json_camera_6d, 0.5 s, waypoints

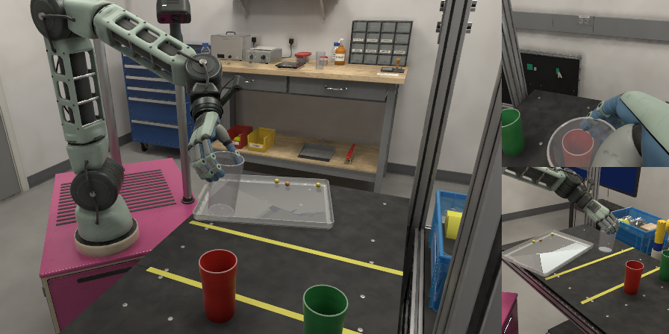R -43 -1 719, 53 85 1, -48 31 -82, 57, tips 13 5 104, 18 74 105, 3 75 105, -10 74 102, -23 71 92. Camera 528, 0 -92 -39
{"arm": {"position": [-0.043, -0.001, 0.719], "rotation": [0.702, -0.429, -0.568, -0.478, 0.307, -0.823], "gripper": 0.057, "thumb": [0.013, 0.005, 0.104], "index": [0.018, 0.074, 0.105], "middle": [0.003, 0.075, 0.105], "ring": [-0.010, 0.074, 0.102], "little": [-0.023, 0.071, 0.092]}}

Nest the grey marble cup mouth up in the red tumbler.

{"arm": {"position": [-0.051, 0.049, 0.620], "rotation": [0.597, -0.502, -0.625, -0.536, 0.329, -0.777], "gripper": 0.042, "thumb": [0.013, 0.032, 0.101], "index": [0.017, 0.060, 0.104], "middle": [0.003, 0.067, 0.104], "ring": [-0.010, 0.070, 0.102], "little": [-0.023, 0.072, 0.092]}}
